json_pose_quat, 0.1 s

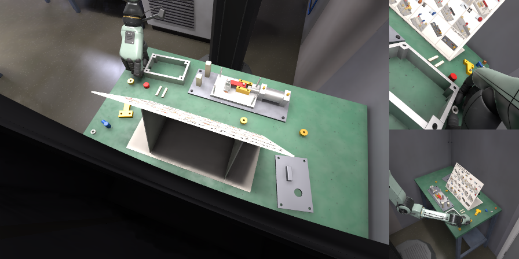R 543 -240 817, 3 0 -100, 99 15 3, 12, tips 22 35 128, 23 78 130, 8 53 90, -13 49 80. Base. Camera 964 136 1405, -37 -14 -92, -33 94 -1
{"arm": {"position": [0.543, -0.240, 0.817], "rotation": [0.010, 0.653, 0.757, 0.010], "gripper": 0.012, "thumb": [0.022, 0.035, 0.128], "index": [0.023, 0.078, 0.130], "middle": [0.008, 0.053, 0.090], "ring": [-0.013, 0.049, 0.080]}, "base": [0.000, 0.000, 0.000]}

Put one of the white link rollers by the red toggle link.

{"arm": {"position": [0.543, -0.241, 0.814], "gripper": 0.013, "thumb": [0.022, 0.034, 0.128], "index": [0.023, 0.079, 0.131]}}
